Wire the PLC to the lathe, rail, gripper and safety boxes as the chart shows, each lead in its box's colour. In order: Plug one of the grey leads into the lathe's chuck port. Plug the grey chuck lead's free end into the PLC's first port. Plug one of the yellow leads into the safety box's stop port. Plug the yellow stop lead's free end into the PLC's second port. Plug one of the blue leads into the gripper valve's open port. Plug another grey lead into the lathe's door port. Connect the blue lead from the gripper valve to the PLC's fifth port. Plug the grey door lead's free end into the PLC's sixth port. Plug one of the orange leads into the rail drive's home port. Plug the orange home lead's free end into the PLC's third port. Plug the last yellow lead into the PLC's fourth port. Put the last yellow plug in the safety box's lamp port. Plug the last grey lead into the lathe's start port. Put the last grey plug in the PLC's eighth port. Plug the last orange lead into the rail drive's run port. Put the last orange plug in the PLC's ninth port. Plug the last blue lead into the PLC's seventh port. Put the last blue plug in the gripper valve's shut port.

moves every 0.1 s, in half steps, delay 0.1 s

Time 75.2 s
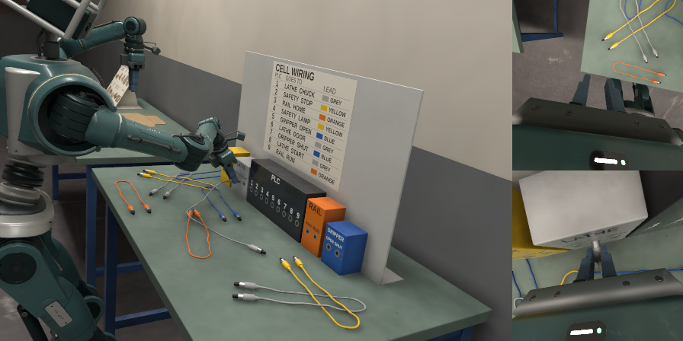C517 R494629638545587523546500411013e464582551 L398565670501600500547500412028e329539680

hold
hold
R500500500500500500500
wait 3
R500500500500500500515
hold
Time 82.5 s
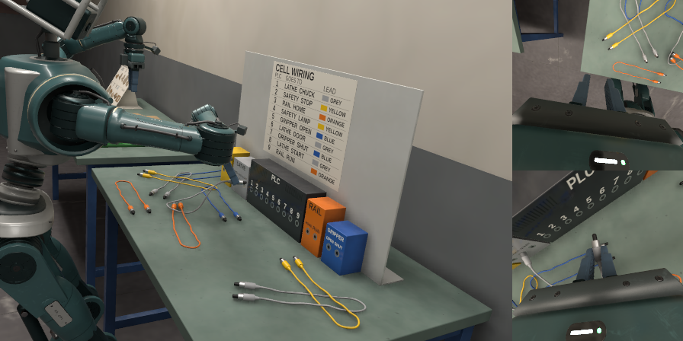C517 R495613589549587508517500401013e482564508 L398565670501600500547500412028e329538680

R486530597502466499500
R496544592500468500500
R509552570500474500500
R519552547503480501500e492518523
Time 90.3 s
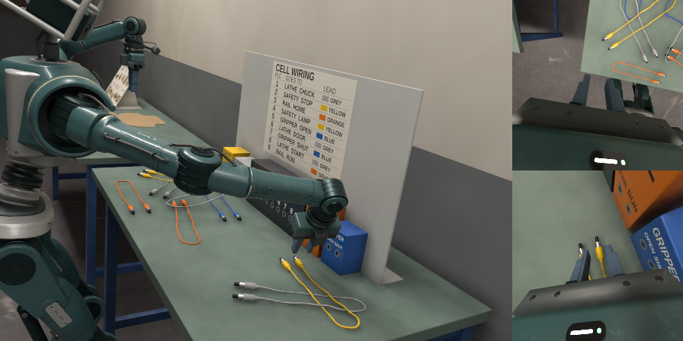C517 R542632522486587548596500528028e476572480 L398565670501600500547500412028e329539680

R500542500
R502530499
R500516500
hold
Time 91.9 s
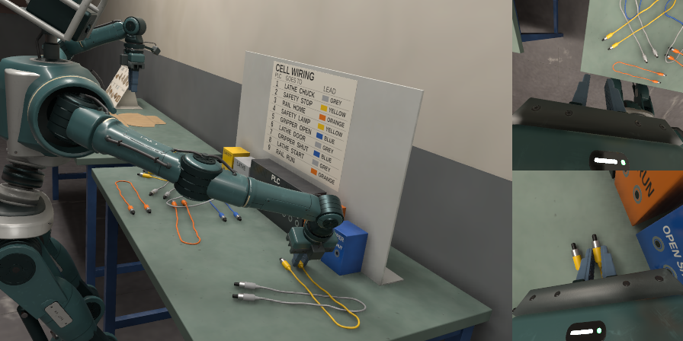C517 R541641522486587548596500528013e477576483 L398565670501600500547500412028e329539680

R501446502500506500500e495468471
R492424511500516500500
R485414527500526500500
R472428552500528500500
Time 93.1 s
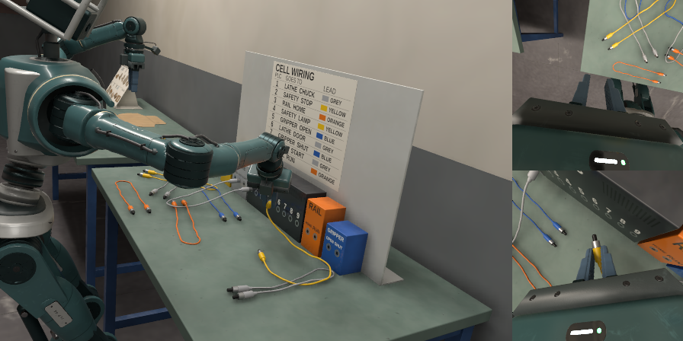C517 R519617561513587548597500474013e473565469 L398565670501600500547500412028e329539680

R446494592502532499500e525490553
R448494591502532499500
R448496591500532500500
R448496591500532500500
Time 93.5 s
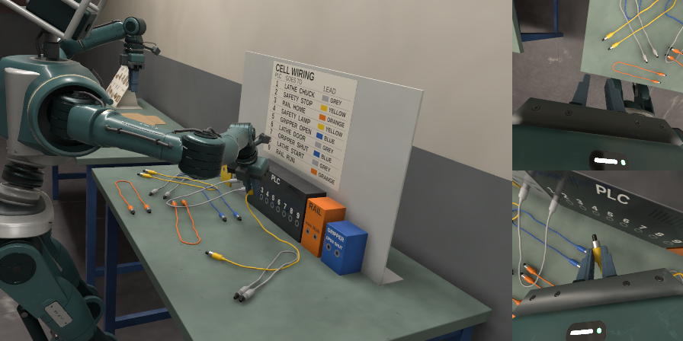C517 R508615581524587544588500453013e478563481 L398565670501600500547500412028e329539680

R445496590500530500500
R447496589500530500500
R447494589502532499500
R447494589502532499500e495496615
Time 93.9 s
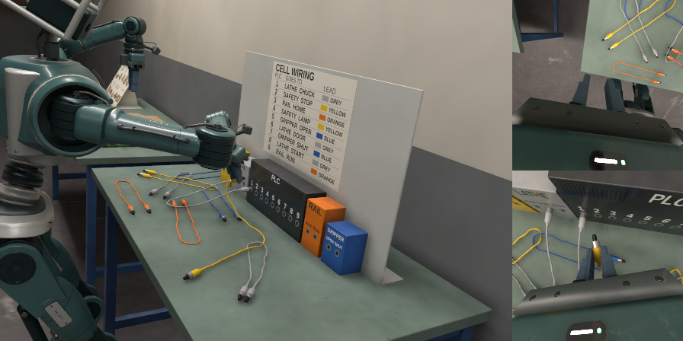C517 R495615601533587537575500434013e482564503 L398565670501600500547500412028e329539680

R445496590501530502500e486494618
R446496588500530500500
R448496584502528499500
R454494574502524499500
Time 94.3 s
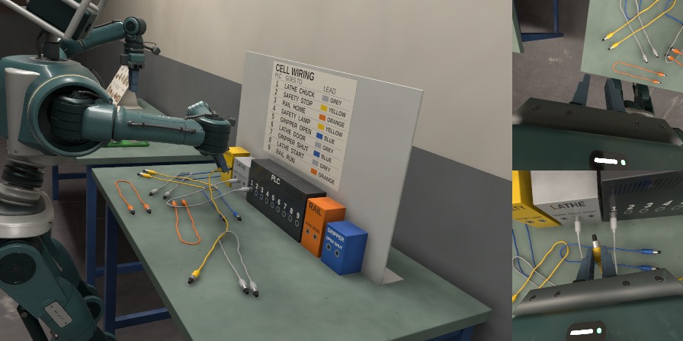C517 R483614621541587528557500418013e479564529 L398565670500600500547500412028e329539680

R461496558500520500500
R477498533500512500500
hold
hold
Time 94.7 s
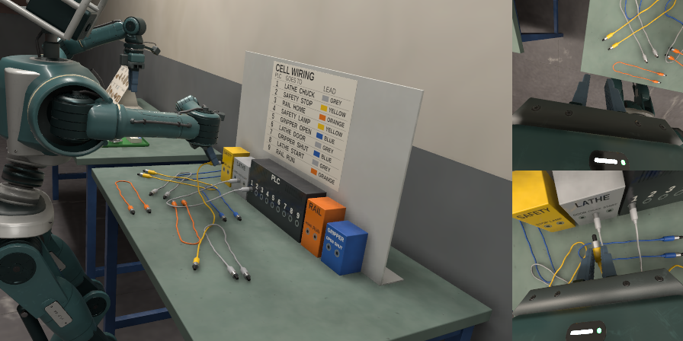C517 R476613631544587523547499412013e472564546 L398565670501600500547500412028e329539680

R502500499
hold
B500504500
B500511500
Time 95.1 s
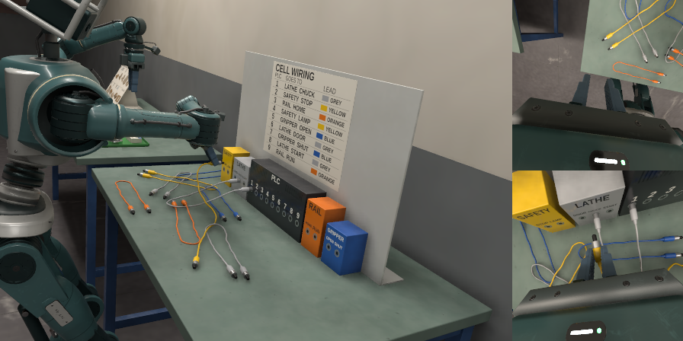C517 R477613631544587523547500412013e472564546 L398565670501600500547500412028e329539680

B499518500
B499524500
B499528500
B499531500
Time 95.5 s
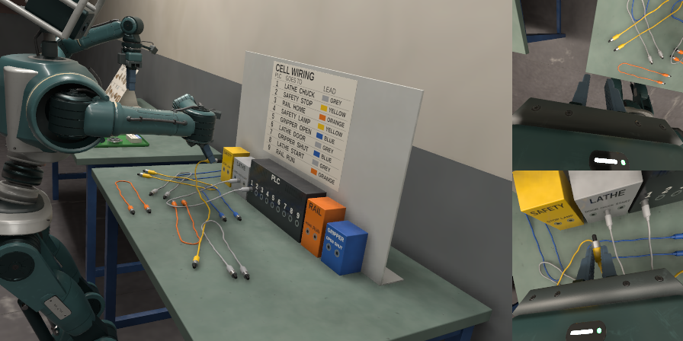C517 R472613639544587523547500412013e468564552 L394565677501600500547500412028e326539686

B498532500
B498531500
B499529500
B499525500
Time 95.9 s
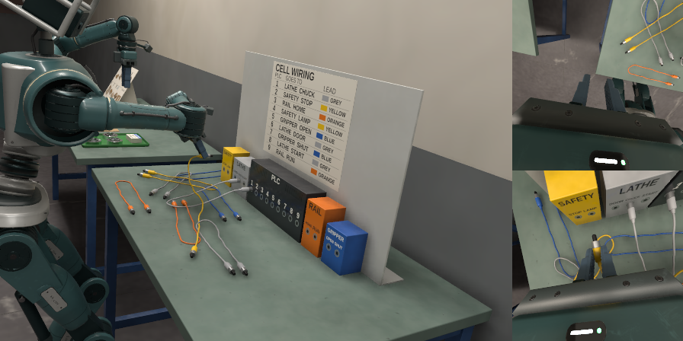C517 R465613651544587523547500412013e461564564 L387565689501600500547500412028e319539698

B499519500
B500512500
hold
hold
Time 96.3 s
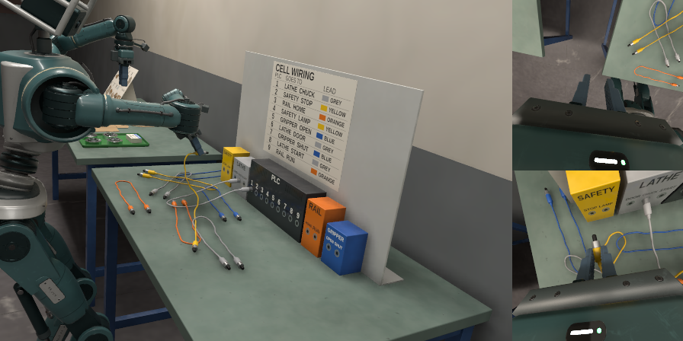C517 R461613658544587523547500412013e457564572 L383565696501600500547500412028e314539706

hold
hold
hold
hold
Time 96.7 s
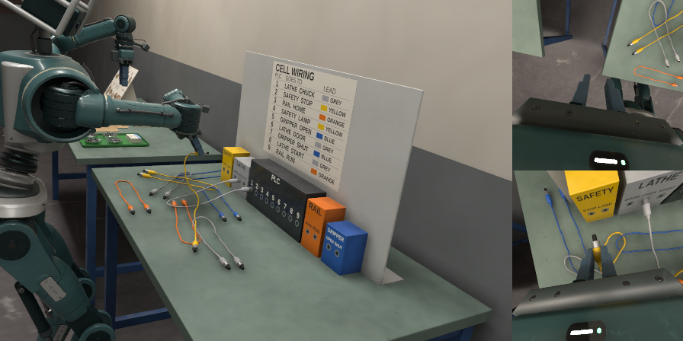C517 R462613657544587523547500412013e457564571 L383565696501600500547500412028e314539706

hold
R513520507
R525542516
R534556520
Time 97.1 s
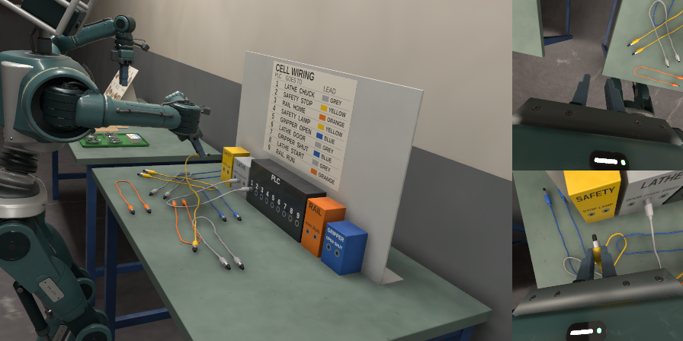C517 R464616658544587523547500412013e457565572 L383565696501600500547500412028e314539706

R538560522502500499500
R529550518
R520536512
R510518506
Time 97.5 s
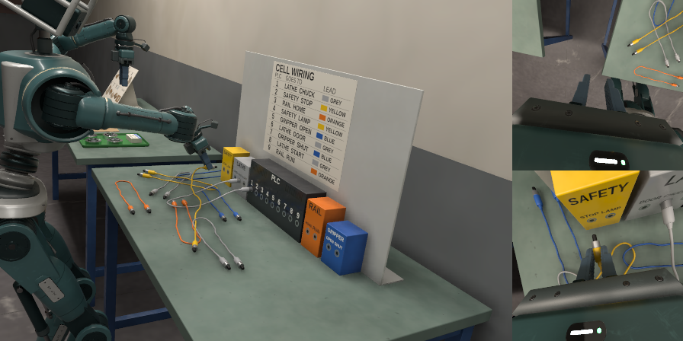C517 R471628663544587523547500412013e454571575 L383565696501600500547500412028e314539706

R504504503
hold
hold
hold
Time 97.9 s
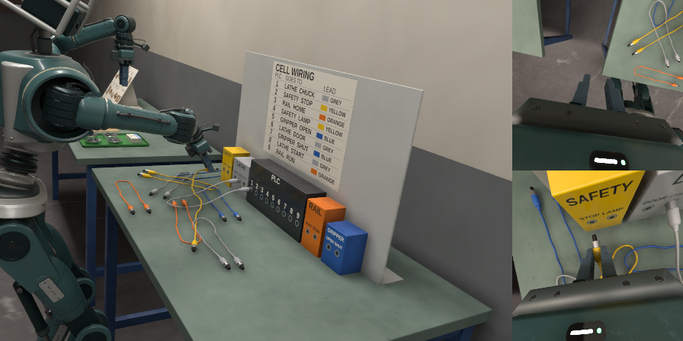C517 R471629663544586524547500412013e453572576 L383565696501600500547500412028e314539706

R512500505500502500500
R525500511
R523502512
R514500508
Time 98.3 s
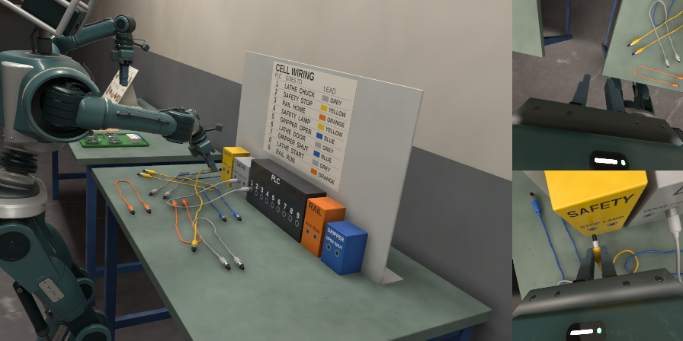C517 R475630665544587523546500411013e452572577 L383565696501600500547500412028e314539706

R513500507
R513500507
hold
R504502503
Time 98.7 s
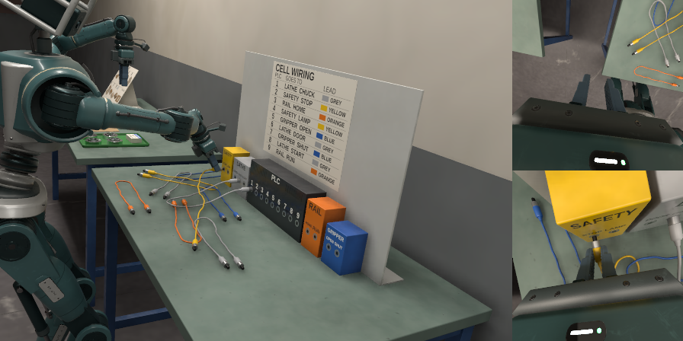C517 R477629666544587523546500411013e451572579 L383565696501600500547500412028e314539706

hold
hold
R510500506
R516500507
R517502509
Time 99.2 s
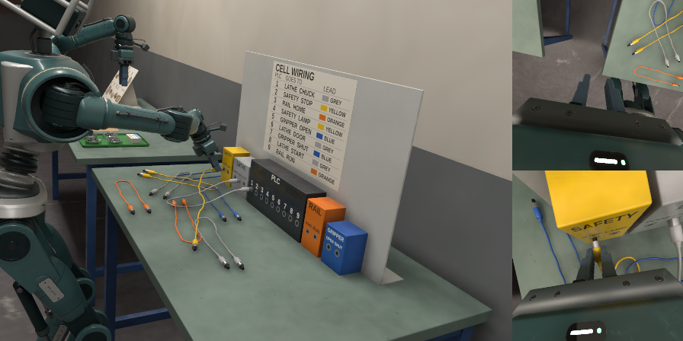C517 R478629666544587523546500411013e451572579 L383565695501600500547500412028e314539706

R519502510
hold
hold
R510502506
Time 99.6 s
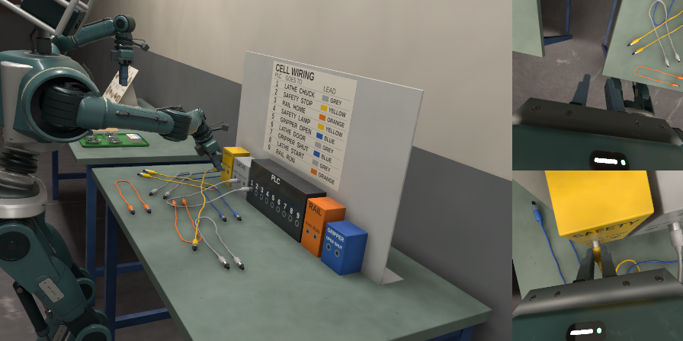C517 R479629667544587522546500411013e450571580 L383564695501600500547500412028e314539706

hold
hold
R504502503
R497502499
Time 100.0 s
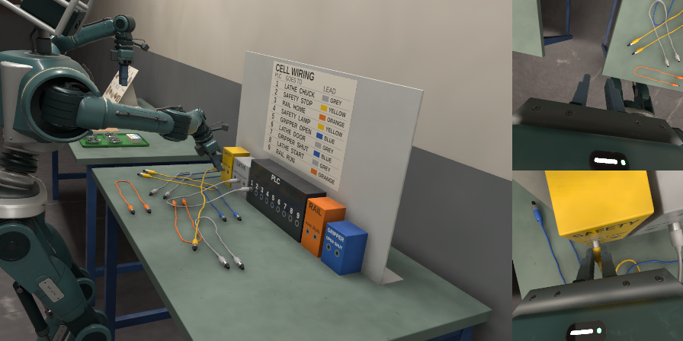C517 R479629667544587523546500411013e450571580 L383564695501600500547500412028e314539706

hold
hold
R497500499
hold
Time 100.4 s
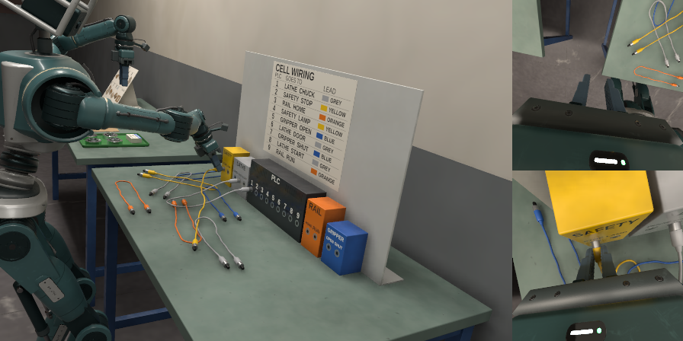C517 R479629667545586523546500411013e450572580 L383565696501600500547500412028e314539706

hold
hold
hold
hold
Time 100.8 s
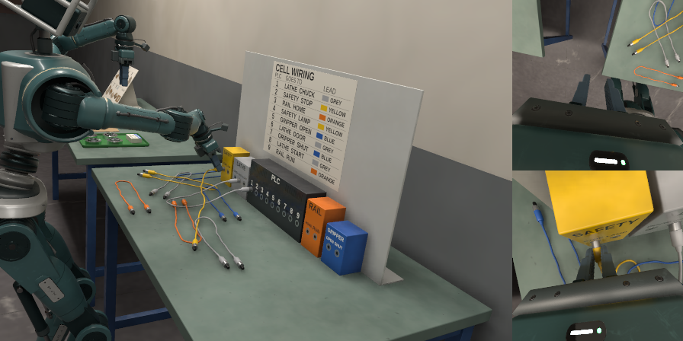C517 R479629667545586523546500411013e450572580 L383565696501600500547500412028e314539706

R496500497500500500515
hold
hold
hold
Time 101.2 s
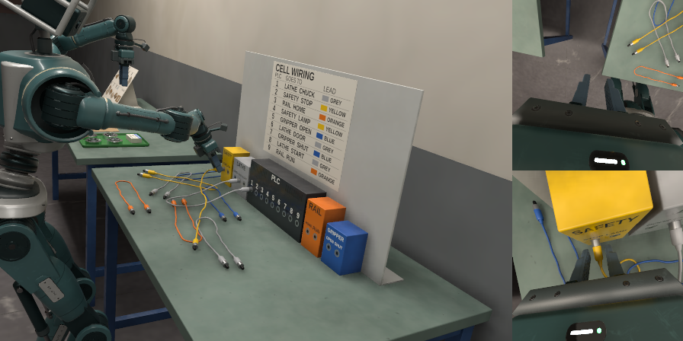C517 R479629667545586523546500411028e451572579 L383565696501600500547500412028e314539706

R500498500
R494476497498504501500
R487452489499510503500
R486444462499524503500
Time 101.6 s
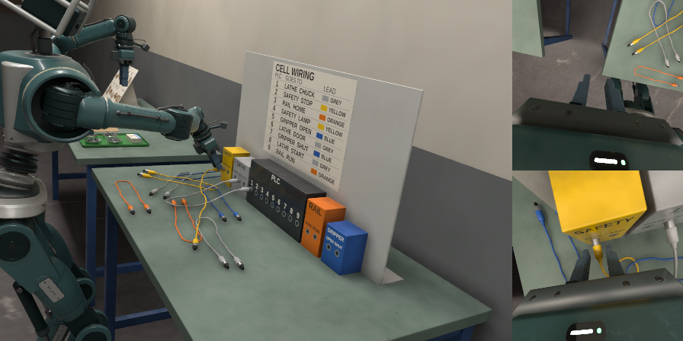C517 R478626666545587522544500410028e451570579 L383565696501600500547500412028e314539706

R487452432499538503500
R494468407499548503500
R499484391498552505500
R501496387498552505500
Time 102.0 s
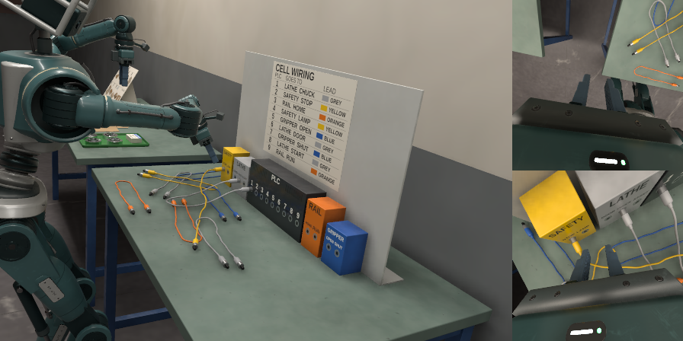C517 R476617650547588508516500401028e456566572 L383565696501600500547500412028e314539706

R500500385500552504500
R498502386500552504500
R498502386498552505500e524490432
R498502386501554506500e524462427
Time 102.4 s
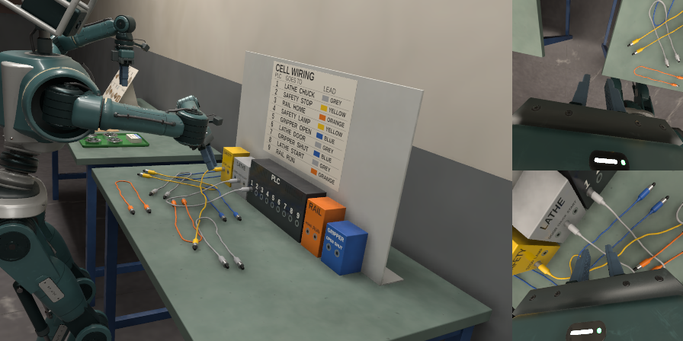C517 R476616625544590490477501403028e463567558 L383565696501600500547500412028e314539706

R499502388501554506500e520450425
R498502389501552506500e516452427
R497502387500552504500e511470421
R497502387502554503500e504492413
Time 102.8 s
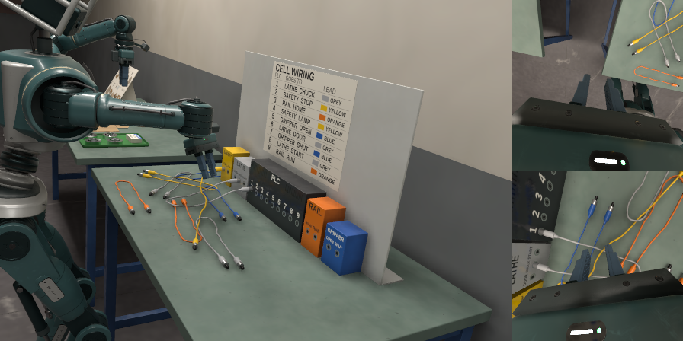C517 R475617600534591476441501419028e467558541 L383565696501600500547500412028e314539706

R495502388503552505500e499502409
R495502388503552505500e492504404
R496502390504552503500
R496506390504554503500
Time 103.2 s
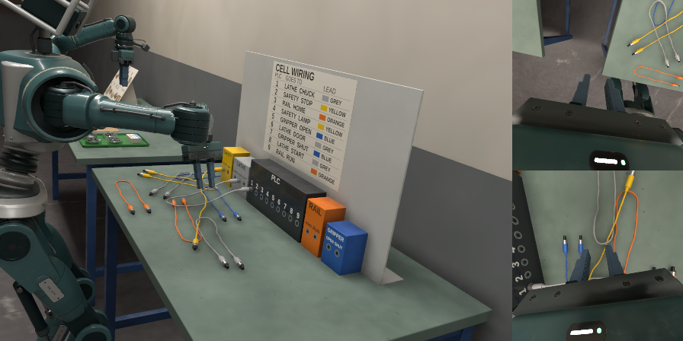C517 R475617576520593468414501448028e467557521 L383565696501600500547500412028e314539706

R495514393504552503500
R495526400504550503500
R495538409504548503500
R498538430503540501500
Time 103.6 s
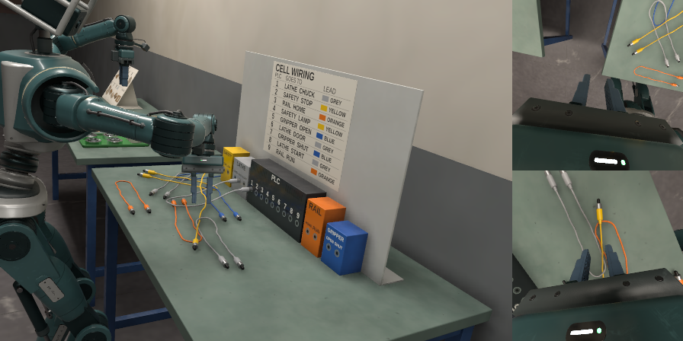C517 R474621553505594466401500486028e460559499 L383565696501600500547500412028e314539706

R498534451503528501500
R498520476502516499500
hold
R500500500
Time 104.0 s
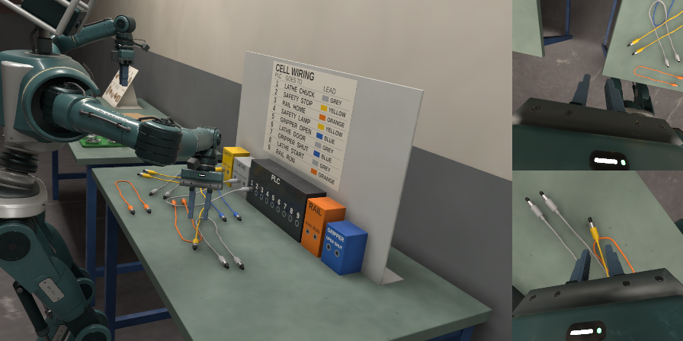C517 R473627544499595468400500504028e455562490 L383565696501600500547500412028e314539706

hold
hold
R501512486498494501500
R501526469498490501500
R502536462500488500500
